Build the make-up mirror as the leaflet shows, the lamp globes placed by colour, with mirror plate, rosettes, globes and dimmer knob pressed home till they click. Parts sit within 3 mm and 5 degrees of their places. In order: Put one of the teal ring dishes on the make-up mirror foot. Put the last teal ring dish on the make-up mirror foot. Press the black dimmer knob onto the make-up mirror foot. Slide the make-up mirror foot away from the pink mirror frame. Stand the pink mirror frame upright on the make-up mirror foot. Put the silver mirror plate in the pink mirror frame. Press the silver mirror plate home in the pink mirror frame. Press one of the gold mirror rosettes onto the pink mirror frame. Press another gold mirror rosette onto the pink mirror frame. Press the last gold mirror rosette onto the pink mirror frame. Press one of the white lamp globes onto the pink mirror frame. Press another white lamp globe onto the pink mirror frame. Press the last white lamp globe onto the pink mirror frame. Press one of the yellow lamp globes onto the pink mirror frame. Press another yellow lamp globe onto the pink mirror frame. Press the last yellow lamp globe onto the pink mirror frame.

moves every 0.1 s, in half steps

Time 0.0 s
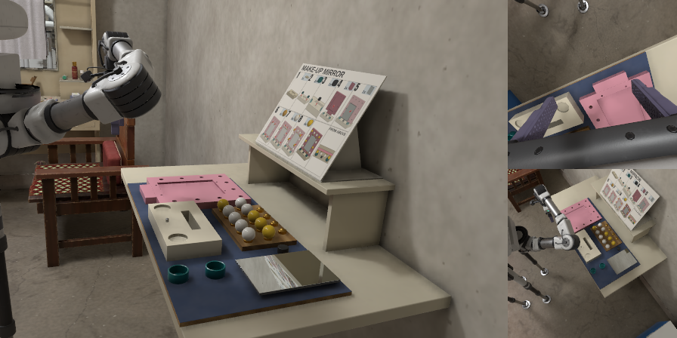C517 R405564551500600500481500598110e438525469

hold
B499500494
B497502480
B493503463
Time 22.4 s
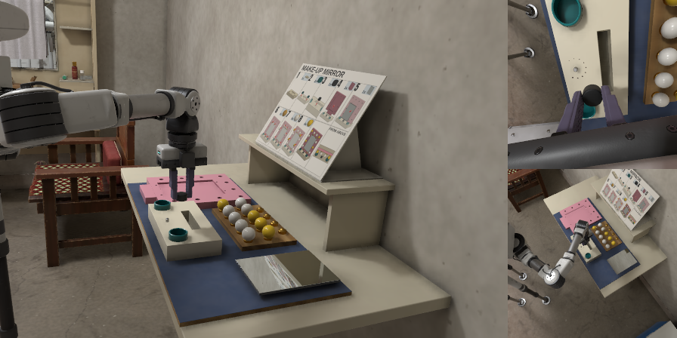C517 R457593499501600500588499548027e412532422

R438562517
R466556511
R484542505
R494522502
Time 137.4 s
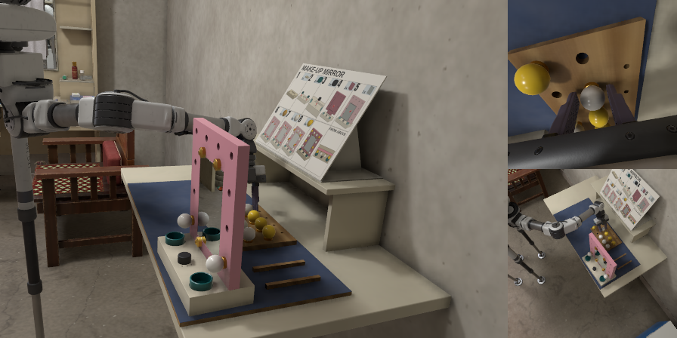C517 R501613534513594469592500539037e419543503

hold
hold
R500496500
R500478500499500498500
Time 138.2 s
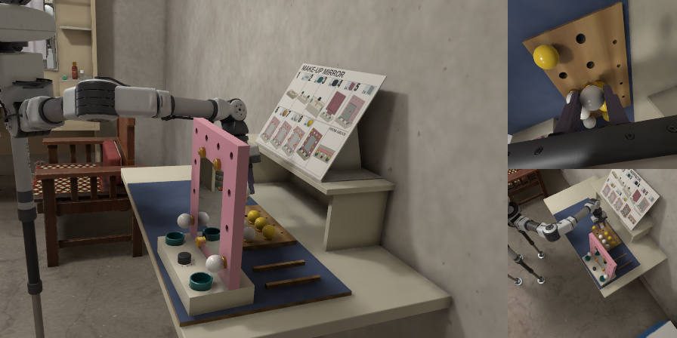C517 R497597531525594476594482529033e412535496

R432428453531526462500
R420442443532524466500e367490393
R414454432531522472500
R415464424529522478500
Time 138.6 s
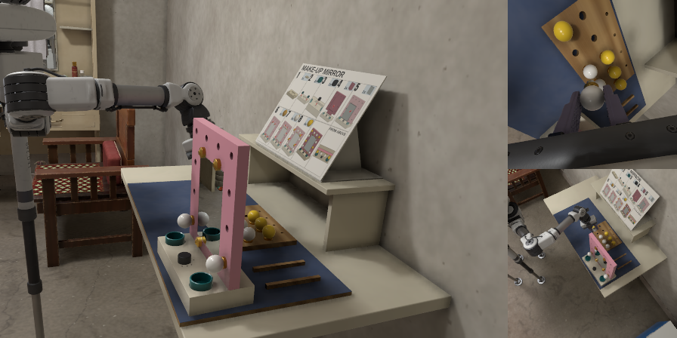C517 R483586521543590489590458508033e384532474

R420470417525520484500
R425474414520516487500
R428478411519514488500
R433480408519514488500
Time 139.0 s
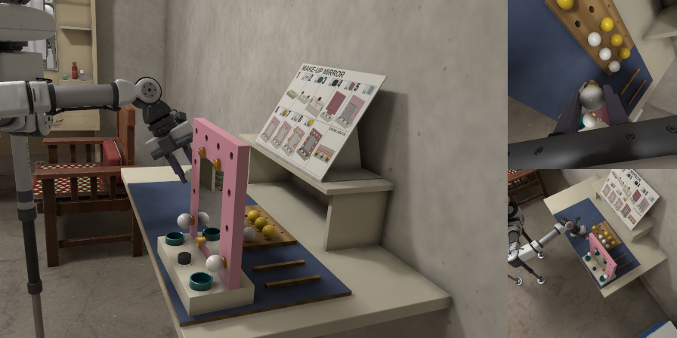C517 R464580500553585498584447487033e356537463

R441482402520516490500
R455480394526520488500
R472478389531522484500
R490478387538524481500
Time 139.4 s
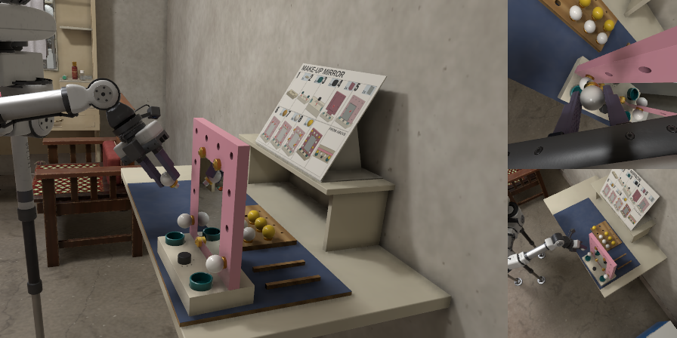C517 R456575478562578506575444465033e334547461

R509478388544524482500
R527482387548524481500
R540482390551524482500
R548480391554524482500
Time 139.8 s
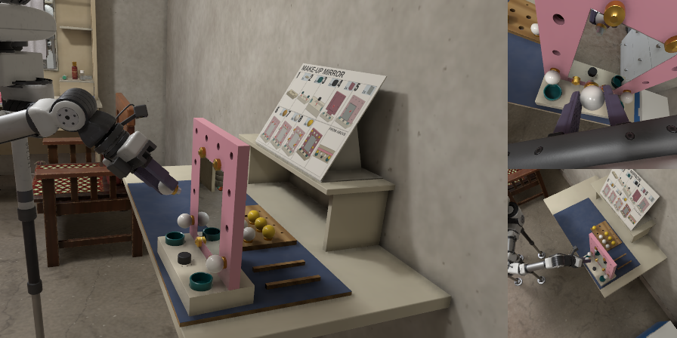C517 R462571454574564521559454434033e334561460

R554476395557522482500
R560476400559520486500
R564478409560516487500
R564480429556512491500
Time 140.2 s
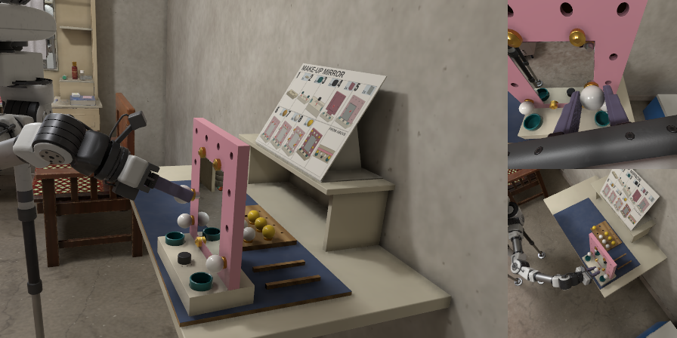C517 R472566436582547533547479414033e351568460

R560484453545510494500
R551488482529506496500
R540492500518504497500
R522496506
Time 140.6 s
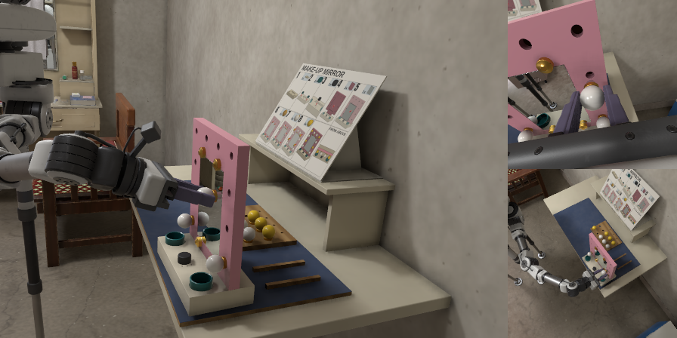C517 R484564430585534540542500409033e366567463

hold
hold
R511498504
R519496508
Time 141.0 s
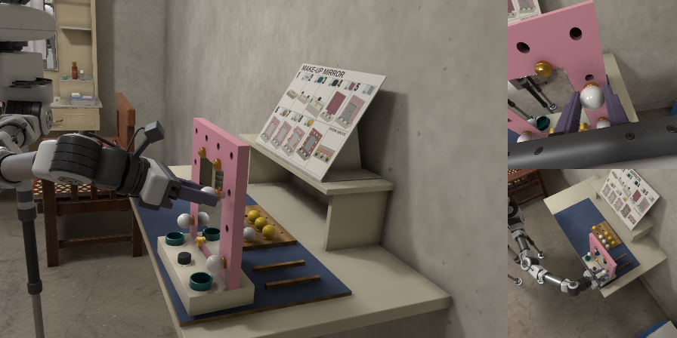C517 R485564430585534539542500409033e367567463

R520496510
R516498508
R515500506
R512500506
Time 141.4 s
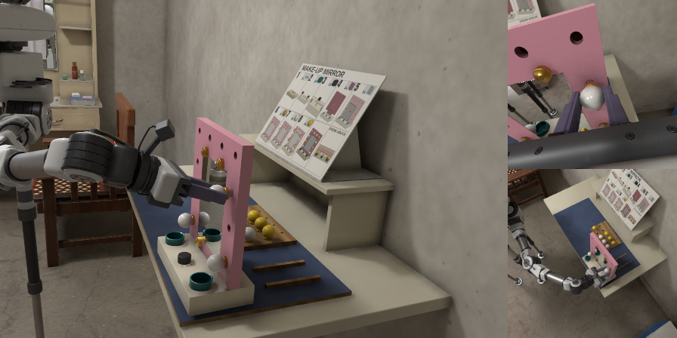C517 R489563432585534540542500409033e370566464

R512500506
R509500506
R509500506
R507500502
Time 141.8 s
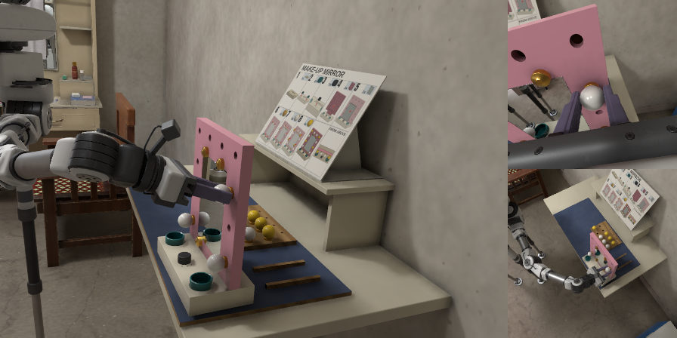C517 R490563433585534539542500409033e371565464

R504500502
hold
R496502498
R492502496
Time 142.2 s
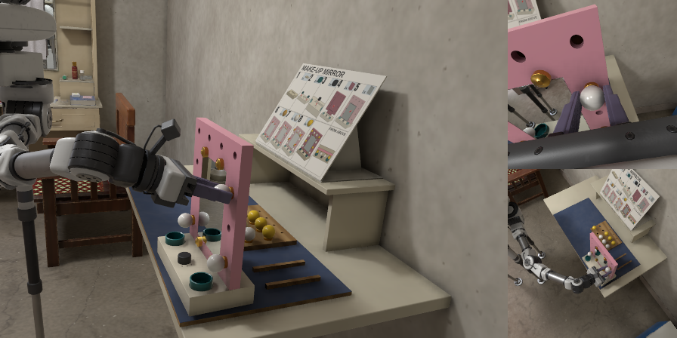C517 R490563433585534539542500409033e371565464

R492502496
hold
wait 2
R500500500500500500514
R500500500500500500509
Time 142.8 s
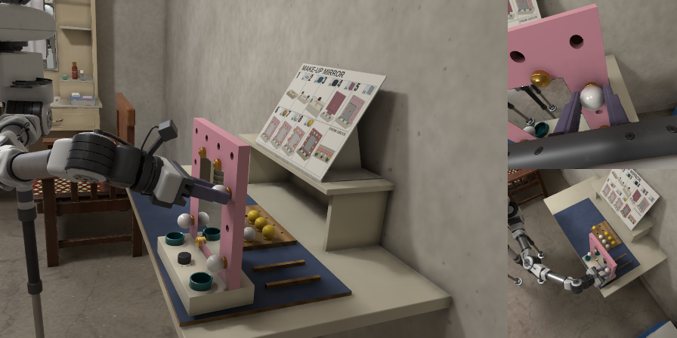C517 R489563433585534539542500409033e370566464

hold
hold
R488500494498500501500
R467500482494500505500
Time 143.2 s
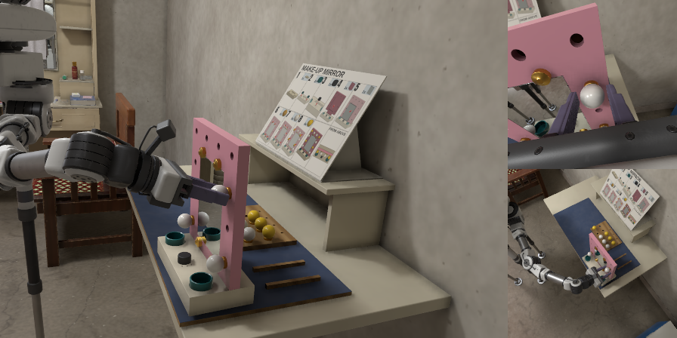C517 R487563432585535539542499409042e370566464

R444504482480500510500
R425510494460500520500
R422516516448500527500
R426518545444496529500
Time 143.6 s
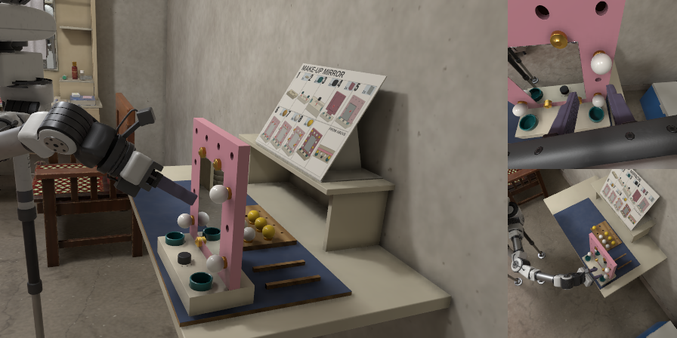C517 R472566433578557525543479412042e354562460

R436520571448492527500
R442520589454486525500
R448520601457482522500
R454518609459478518500
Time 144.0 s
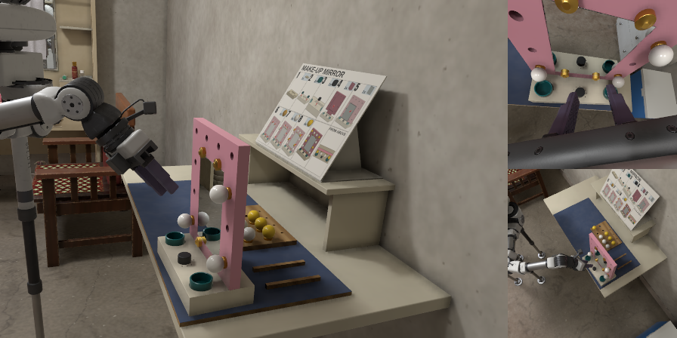C517 R461570452565575509556459428042e338552460

R460516613463476518500
R464518612466476518500
R474522612464474519500
R488524611463470520500
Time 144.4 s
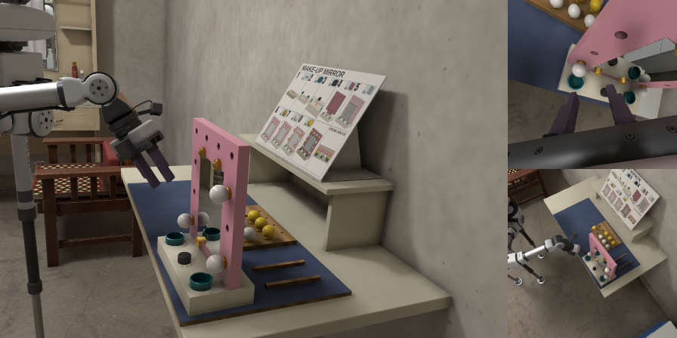C517 R454574475554584498573451452042e333542462

R508528611462466523500
R529532608464464525500
R547536600465462526500
R564540585466462528500e645484526
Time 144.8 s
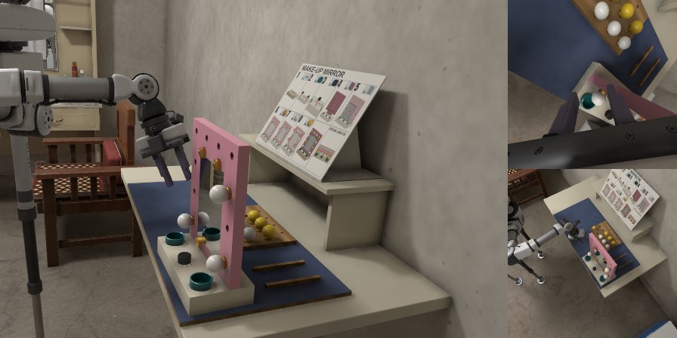C517 R460581495542590488588457483042e352530465

R575544574469464528500e654506535
R582548566472466529500e652506549
R584548559473466528500
R584550555476466528500
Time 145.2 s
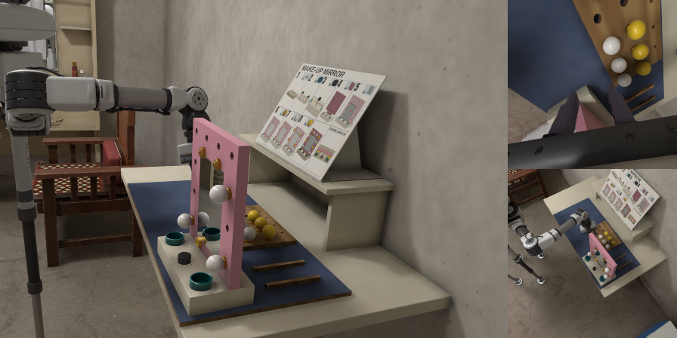C517 R479592510525594476596479518042e384531474

R578552547480468527500
R568550537484472525500
R551542524486478518500
R534534509493486510500
